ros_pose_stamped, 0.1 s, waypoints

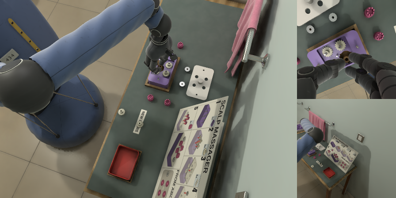R 666 240 129, -3 0 -100, -35 -94 1, 2, tips 0 -14 176, 15 14 179, -15 8 177. Camera 943 -238 1114, -23 30 -93, 87 48 -5
pose: {position: {x: 0.6661, y: 0.2404, z: 0.1289}, orientation: {x: 0.984, y: -0.177, z: -0.014, w: 0.005}}
gripper: {position: 0.0022}
thumb: {thumb_x: 0.0000, thumb_y: -0.0139, thumb_z: 0.1763}
index: {index_x: 0.0152, index_y: 0.0136, index_z: 0.1787}
middle: {middle_x: -0.0152, middle_y: 0.0079, middle_z: 0.1767}

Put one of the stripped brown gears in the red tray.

pose: {position: {x: 0.6764, y: 0.1692, z: 0.1291}, orientation: {x: 0.984, y: -0.177, z: -0.015, w: 0.005}}
gripper: {position: 0.0000}
thumb: {thumb_x: 0.0000, thumb_y: -0.0101, thumb_z: 0.1749}
index: {index_x: 0.0152, index_y: 0.0076, index_z: 0.1767}
middle: {middle_x: -0.0152, middle_y: 0.0076, middle_z: 0.1765}
